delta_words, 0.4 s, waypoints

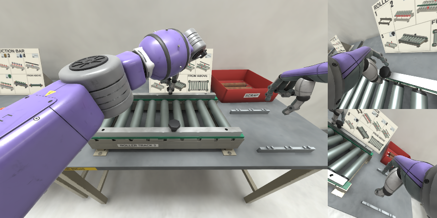R 357 202 279, 0 100 0, 0 0 100, 36, tips 15 12 124, 15 82 126, 7 44 74, -10 41 66. L 30 255 482, 0 100 0, 65 0 -76, 14, tips -4 -26 124, 35 -66 126, 6 -44 70, -10 -42 61. Base. Head 0 39. Camera 1204, 0 63 78, 100 0 0

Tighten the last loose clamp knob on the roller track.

R right 0 open 1t500499500i500500499m500500500r500500500 L right 1 tipaway 0 open 13t522507500i479494500m500500500r500500500 B500500500
